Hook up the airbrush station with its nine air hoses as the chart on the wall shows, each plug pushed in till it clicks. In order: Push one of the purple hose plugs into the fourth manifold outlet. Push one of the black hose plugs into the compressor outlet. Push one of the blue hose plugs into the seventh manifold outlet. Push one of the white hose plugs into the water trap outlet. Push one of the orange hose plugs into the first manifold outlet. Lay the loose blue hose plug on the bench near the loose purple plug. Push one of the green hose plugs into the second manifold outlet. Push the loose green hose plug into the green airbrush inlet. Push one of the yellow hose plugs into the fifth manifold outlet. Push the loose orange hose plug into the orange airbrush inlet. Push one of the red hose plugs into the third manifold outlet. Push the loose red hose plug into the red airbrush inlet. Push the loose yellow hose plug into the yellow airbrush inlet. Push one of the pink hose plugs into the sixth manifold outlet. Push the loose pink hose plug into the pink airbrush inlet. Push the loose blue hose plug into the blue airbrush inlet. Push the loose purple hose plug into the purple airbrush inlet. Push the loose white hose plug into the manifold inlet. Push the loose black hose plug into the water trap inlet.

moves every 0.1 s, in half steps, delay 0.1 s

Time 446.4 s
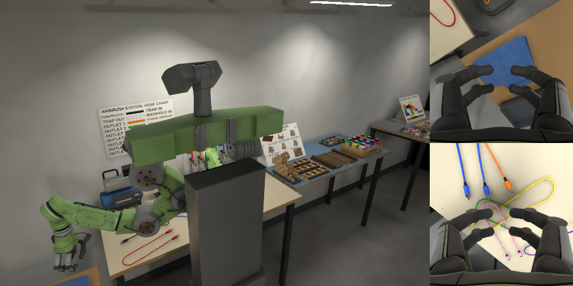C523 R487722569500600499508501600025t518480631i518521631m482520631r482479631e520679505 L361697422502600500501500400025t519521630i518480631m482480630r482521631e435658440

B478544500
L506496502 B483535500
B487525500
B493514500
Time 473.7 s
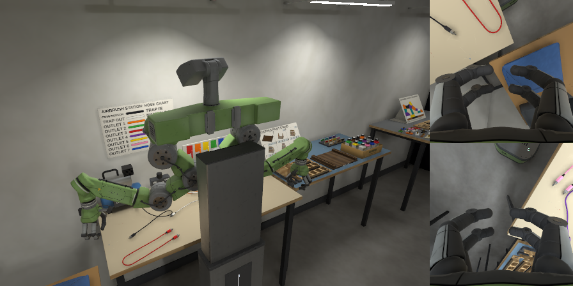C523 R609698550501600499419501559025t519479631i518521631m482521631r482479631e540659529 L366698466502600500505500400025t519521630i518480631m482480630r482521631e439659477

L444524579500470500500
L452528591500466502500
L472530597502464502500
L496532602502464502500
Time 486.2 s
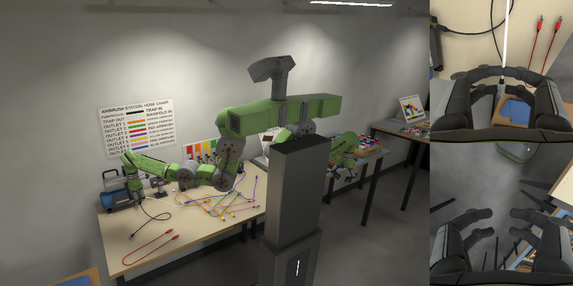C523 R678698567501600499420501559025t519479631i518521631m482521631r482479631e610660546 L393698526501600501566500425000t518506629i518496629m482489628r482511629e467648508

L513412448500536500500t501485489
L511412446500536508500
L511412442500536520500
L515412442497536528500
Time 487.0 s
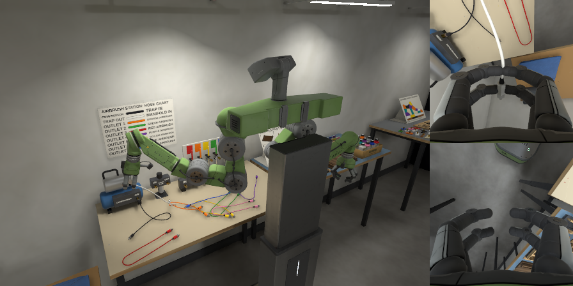C523 R679698567501600499420501559025t519479631i518521631m482521631r482479631e610660546 L397660502472596501518506402000t519506629i518496629m482489628r482511629e478642498

L511426452489516528500
L509442462492506520500
L506462476496500512500
L502480490498500506500
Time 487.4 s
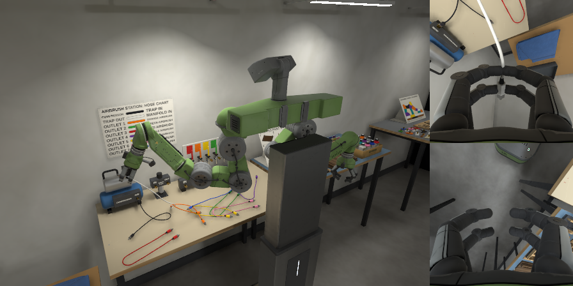C523 R679698567501600499420501559025t519479631i518521631m482521631r482479631e610660546 L398646493455589499507503400000t519506629i518496629m482489628r482511629e482644495

hold
hold
hold
hold
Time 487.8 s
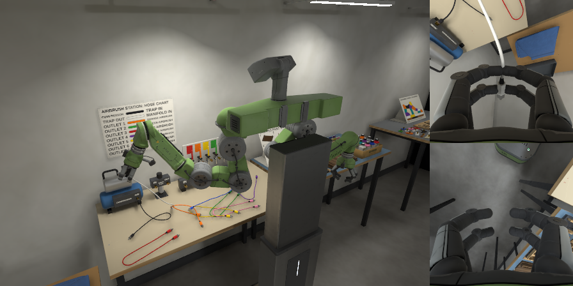C523 R679698567501600499420501559025t519479631i518521631m482521631r482479631e610660546 L398644492454589498507502400000t519506629i518496629m482489628r482511629e482644495

hold
L502498498
hold
hold
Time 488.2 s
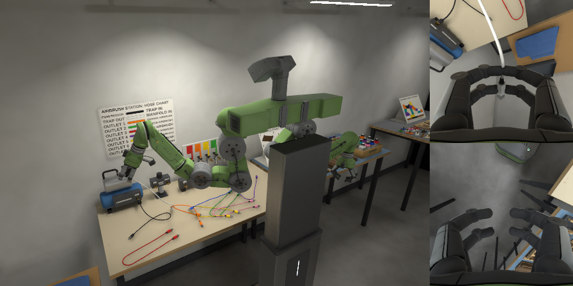C523 R679698567501600499420501559025t519479631i518521631m482521631r482479631e610660546 L398644492454589498507502400000t519506629i518496629m482489628r482511629e482644495

hold
hold
hold
hold
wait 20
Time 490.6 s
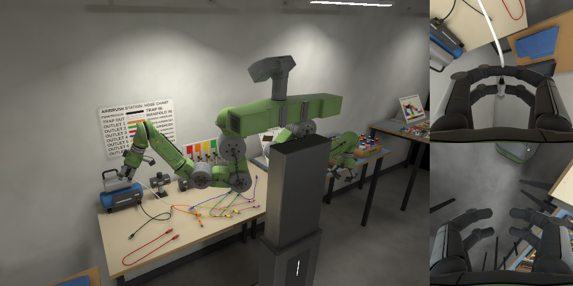C523 R679698567501600499420501559025t519479631i518521631m482521631r482479631e610660546 L398644492454589498507502400000t519506629i518496629m482489628r482511629e482644495

hold
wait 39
L502498500500502500500
L504488506498506506500
L508476516496512512500
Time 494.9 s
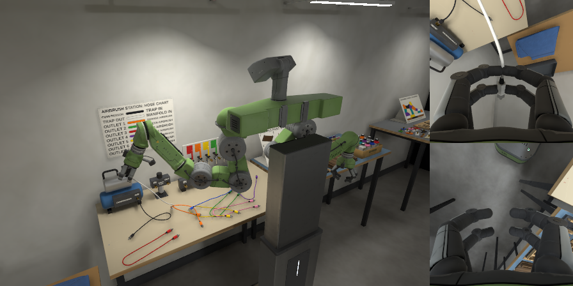C523 R678698567501600499420501559025t519479631i518521631m482521631r482479631e610660546 L398643492452588499505502400000t519506629i518496629m482489628r482511629e482644495

L513456530490524520500
L519438544485534526500
L521430550483538530500
L521428550481538532500
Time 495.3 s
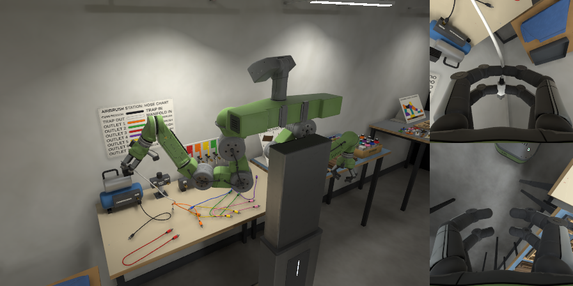C523 R679698567501600499420501559025t519479631i518521631m482521631r482479631e610660546 L401633500440580502487493401000t519506629i518496629m482489628r482511629e484646496

L521428550479536534500
L521426552481536534500
L519426552481536534500
L519424552479534534500
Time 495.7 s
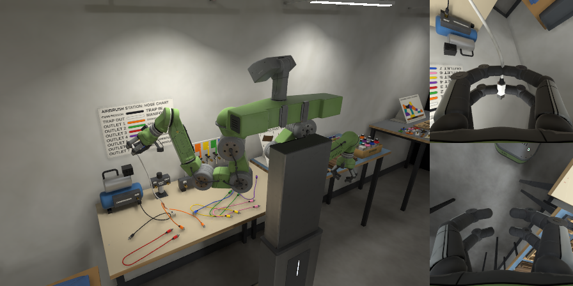C523 R679698567501600499420501559025t519479631i518521631m482521631r482479631e610660546 L405617511423563511465473410000t519506629i518496629m482489628r482511629e484649500

L521424552479532534500
L523426552481530534500
L519430550481528534500
L517434546483526532500
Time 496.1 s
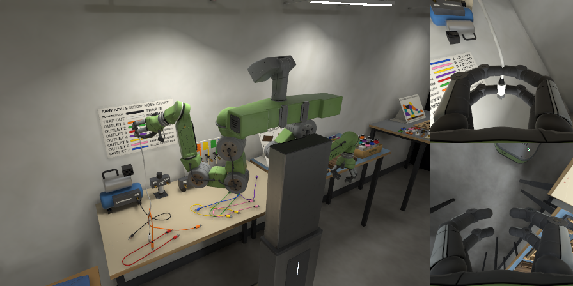C523 R679698567501600499420501559025t519479631i518521631m482521631r482479631e610660546 L409601523413544522456450426000t519506629i518496629m482489628r482511629e480649504

L511450534488518524500
L508468520492512516500
L504486508496506508500
L502494500
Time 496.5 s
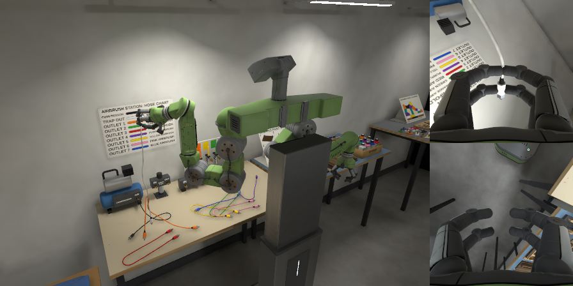C523 R679698567501600499420501559025t519479631i518521631m482521631r482479631e610660546 L411591530410532529457436436000t519506629i518496629m482489628r482511629e476648508

hold
hold
hold
hold
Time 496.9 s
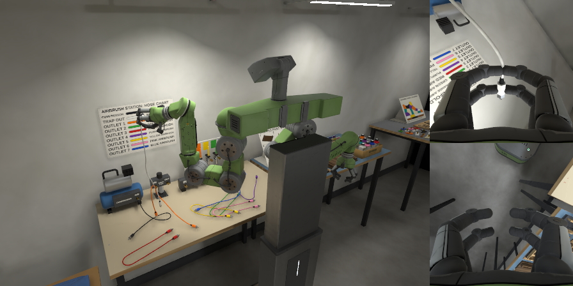C523 R679698567501600499420501559025t519479631i518521631m482521631r482479631e610660546 L411591530410532529457436436000t519506629i518496629m482489628r482511629e476648509

hold
hold
hold
hold
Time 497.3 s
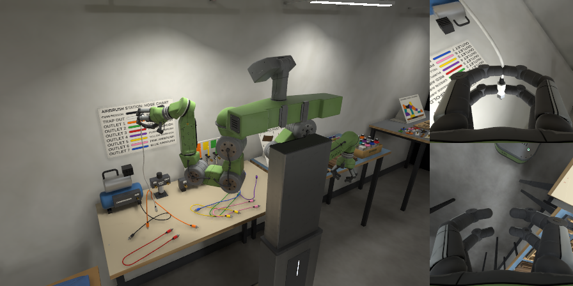C523 R679698567501600499420501559025t519479631i518521631m482521631r482479631e610660546 L411591530410532529457436436000t519506629i518496629m482489628r482511629e476648509

hold
hold
hold
hold
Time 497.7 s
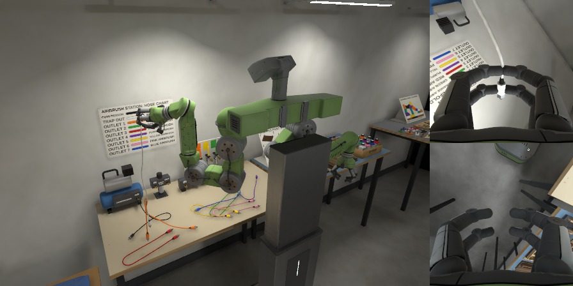C523 R679698567501600499420501559025t519479631i518521631m482521631r482479631e610660546 L411591530410532529457436436000t519506629i518496629m482489628r482511629e476648509

hold
hold
hold
hold
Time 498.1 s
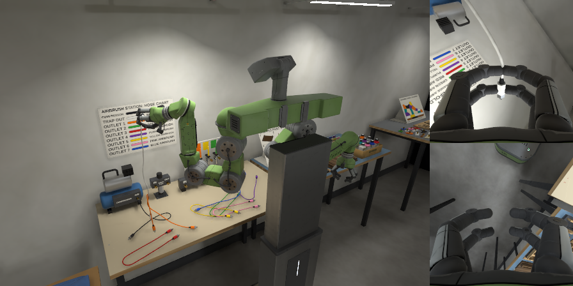C523 R679698567501600499420501559025t519479631i518521631m482521631r482479631e610660546 L411591530410532529457436436000t519506629i518496629m482489628r482511629e476648509

hold
hold
hold
hold
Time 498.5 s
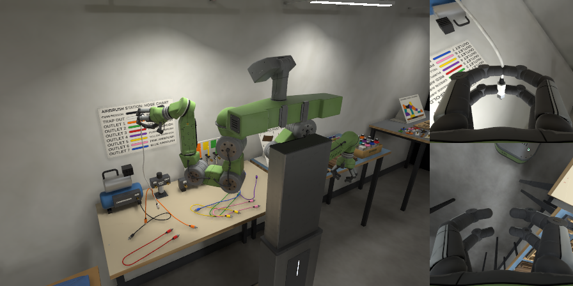C523 R679698567501600499420501559025t519479631i518521631m482521631r482479631e610660546 L411591530410532529457436436000t519506629i518496629m482489628r482511629e476648509

hold
hold
hold
hold
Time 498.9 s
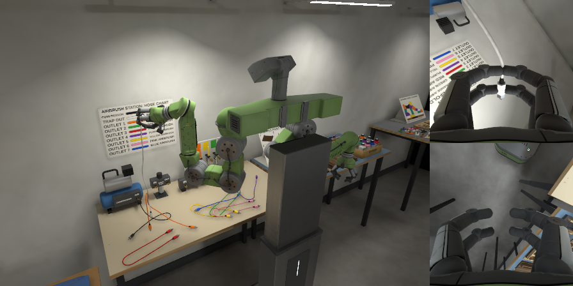C523 R679698567501600499420501559025t519479631i518521631m482521631r482479631e610660546 L411591530410532529457436436000t519506629i518496629m482489628r482511629e476648509

hold
hold
hold
hold
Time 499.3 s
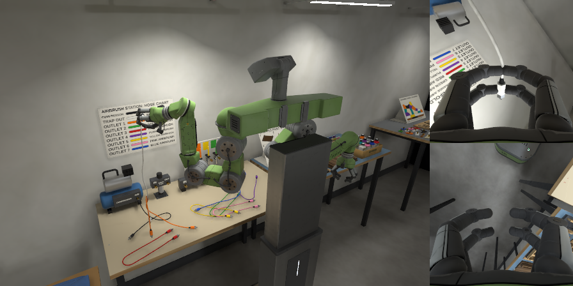C523 R679698567501600499420501559025t519479631i518521631m482521631r482479631e610660546 L411591530410532529457436436000t519506629i518496629m482489628r482511629e476648509

hold
hold
hold
hold
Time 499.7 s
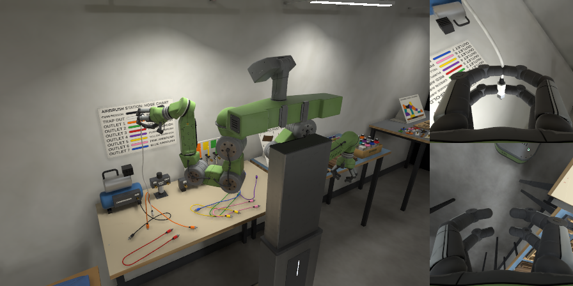C523 R679698567501600499420501559025t519479631i518521631m482521631r482479631e610660546 L411591530410532529457436436000t519506629i518496629m482489628r482511629e476648509

hold
hold
hold
hold
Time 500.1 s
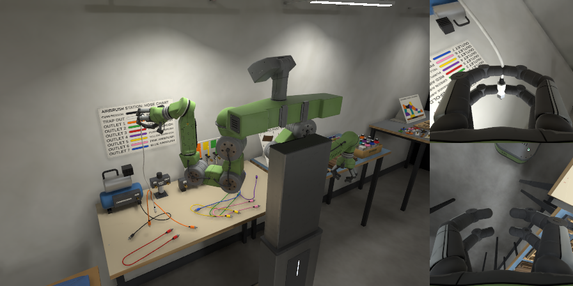C523 R679698567501600499420501559025t519479631i518521631m482521631r482479631e610660546 L411591530410532529457436436000t519506629i518496629m482489628r482511629e476648509

hold
hold
hold
hold
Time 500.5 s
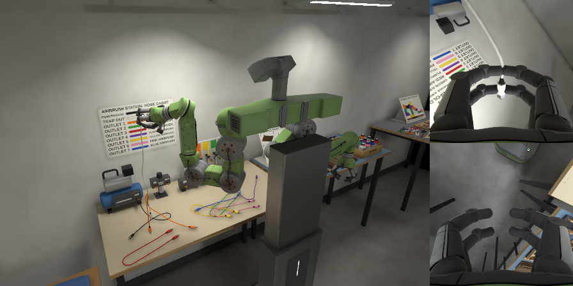C523 R679698567501600499420501559025t519479631i518521631m482521631r482479631e610660546 L411591530410532529457436436000t519506629i518496629m482489628r482511629e476648509

hold
hold
hold
hold
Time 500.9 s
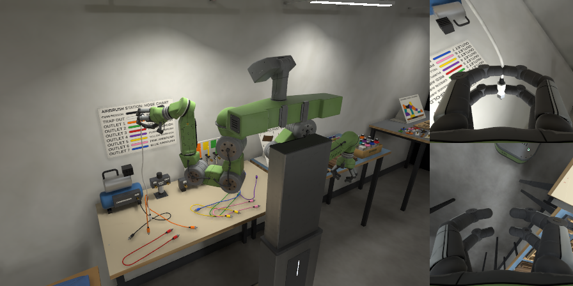C523 R679698567501600499420501559025t519479631i518521631m482521631r482479631e610660546 L411591530410532529457436436000t519506629i518496629m482489628r482511629e476648509

hold
hold
hold
hold
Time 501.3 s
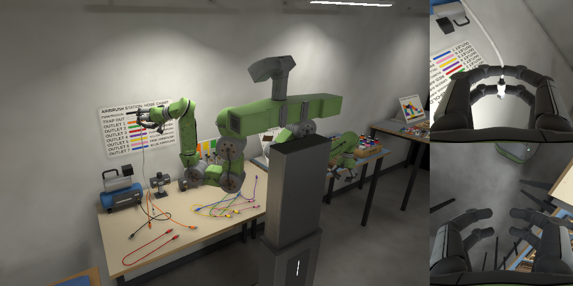C523 R679698567501600499420501559025t519479631i518521631m482521631r482479631e610660546 L411591530410532529457436436000t519506629i518496629m482489628r482511629e476648509

hold
hold
hold
hold
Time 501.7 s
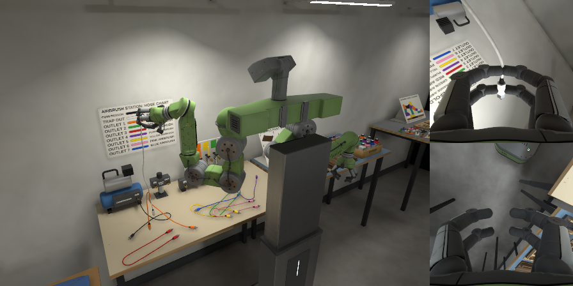C523 R679698567501600499420501559025t519479631i518521631m482521631r482479631e610660546 L411591530410532529457436436000t519506629i518496629m482489628r482511629e476648509

hold
hold
hold
hold
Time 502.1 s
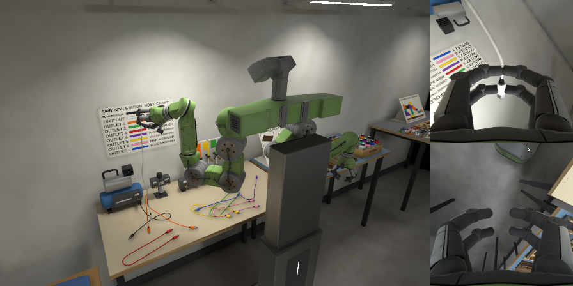C523 R679698567501600499420501559025t519479631i518521631m482521631r482479631e610660546 L411591530410532529457436436000t519506629i518496629m482489628r482511629e476648509

hold
hold
hold
hold
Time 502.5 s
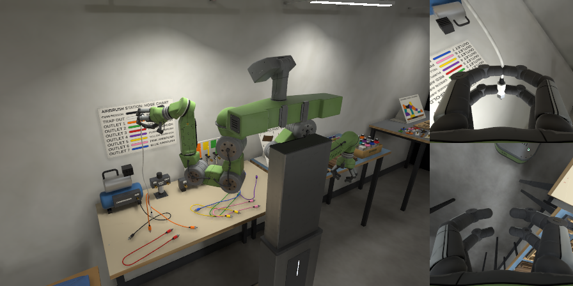C523 R679698567501600499420501559025t519479631i518521631m482521631r482479631e610660546 L411591530410532529457436436000t519506629i518496629m482489628r482511629e476648509

hold
hold
hold
hold
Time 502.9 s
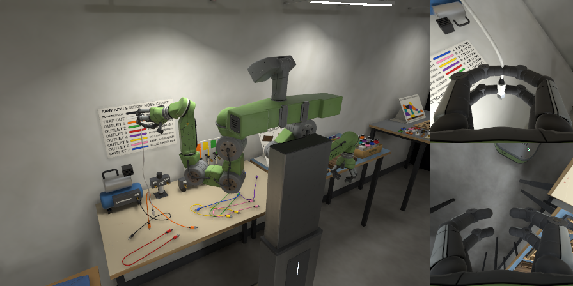C523 R679698567501600499420501559025t519479631i518521631m482521631r482479631e610660546 L411591530410532529457436436000t519506629i518496629m482489628r482511629e476648509

hold
hold
hold
hold
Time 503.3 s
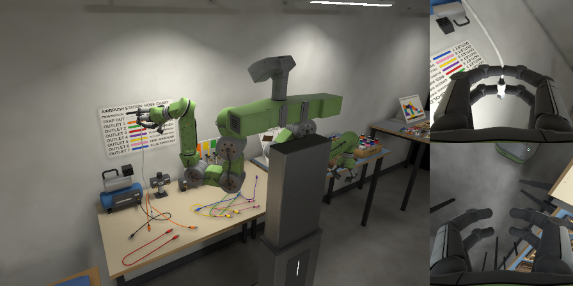C523 R679698567501600499420501559025t519479631i518521631m482521631r482479631e610660546 L411591530410532529457436436000t519506629i518496629m482489628r482511629e476648509

hold
hold
hold
hold
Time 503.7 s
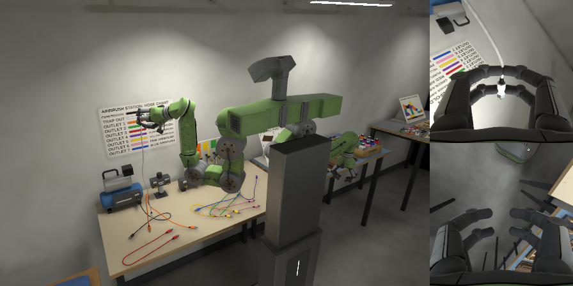C523 R679698567501600499420501559025t519479631i518521631m482521631r482479631e610660546 L411591530410532529457436436000t519506629i518496629m482489628r482511629e476648509

hold
hold
hold
hold
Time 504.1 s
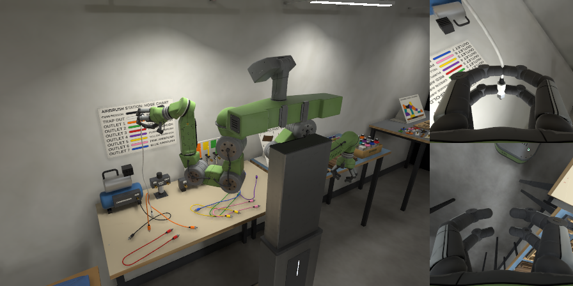C523 R679698567501600499420501559025t519479631i518521631m482521631r482479631e610660546 L411591530410532529457436436000t519506629i518496629m482489628r482511629e476648509

hold
hold
hold
hold
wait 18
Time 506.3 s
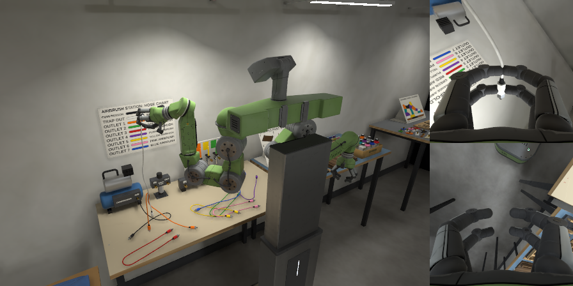C523 R679698567501600499420501559025t519479631i518521631m482521631r482479631e610660546 L411591530410532529457436436000t519506629i518496629m482489628r482511629e476648509

hold
hold
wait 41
L502492498500500502500
L502484498502500504500
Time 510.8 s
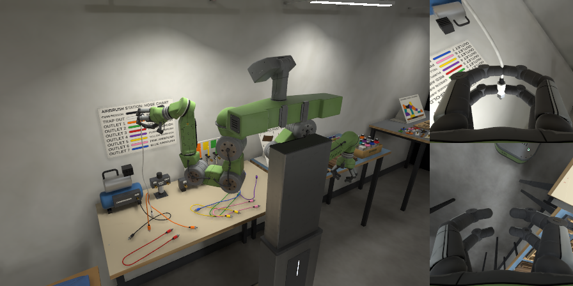C523 R679698567501600499420501559025t519479631i518521631m482521631r482479631e610660546 L411591530410532529457436436000t519506629i518496629m482489628r482511629e476648509

L502472500502500504500
Re500498500 L504460500502500504500e474472509
L504452498
L502450498500500502500
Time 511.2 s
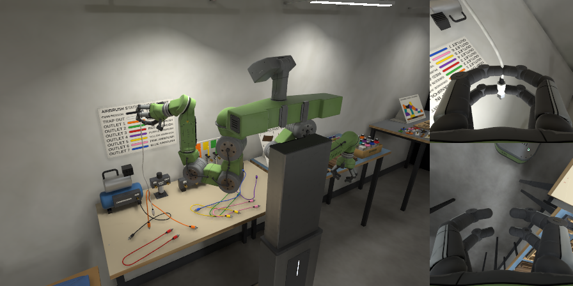C523 R679698567501600499420501559025t519479631i518521631m482521631r482479631e610659546 L411584530409529530459436435000t519506629i518496629m482489628r482511629e472642510

L502452498
L502456498
L502466496
L502476498
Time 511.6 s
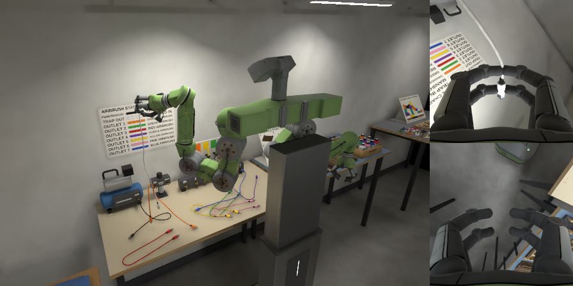C523 R679698567501600499420501559025t519479631i518521631m482521631r482479631e609659546 L411575530409529529459436435000t519506629i518496629m482489628r482511629e471635510

L500488498
hold
hold
hold
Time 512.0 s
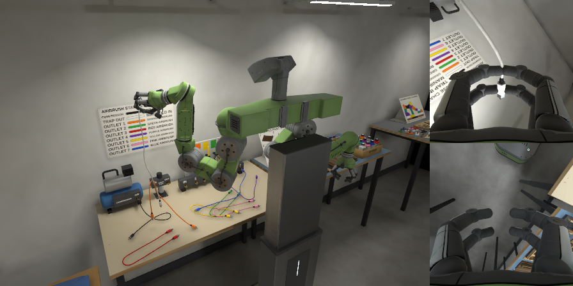C523 R679698567501600499420501559025t519479631i518521631m482521631r482479631e609659546 L411572530409529530459436435000t519506629i518496629m482489628r482511629e470632510

hold
hold
hold
hold
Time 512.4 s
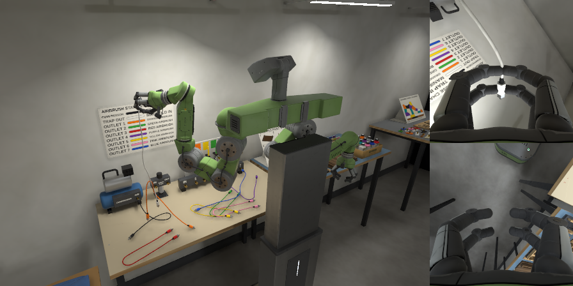C523 R679698567501600499420501559025t519479631i518521631m482521631r482479631e609659546 L411572530409528530459436435000t519506629i518496629m482489628r482511629e470632510

hold
hold
hold
hold
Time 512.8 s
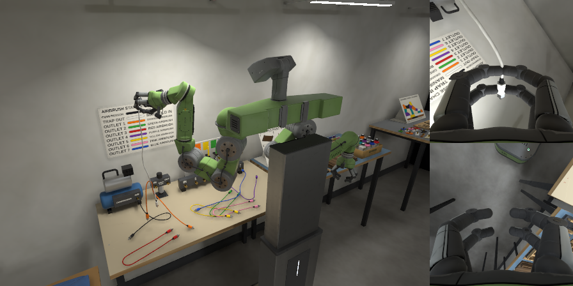C523 R679698567501600499420501559025t519479631i518521631m482521631r482479631e609659546 L411572530409528530459436435000t519506629i518496629m482489628r482511629e470632510

hold
hold
hold
hold
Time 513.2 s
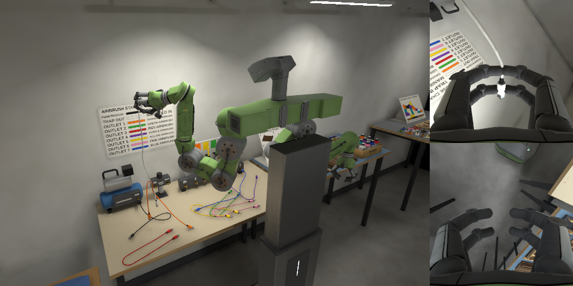C523 R679698567501600499420501559025t519479631i518521631m482521631r482479631e609659546 L411572530409528530459436435000t519506629i518496629m482489628r482511629e470632510

hold
hold
hold
hold
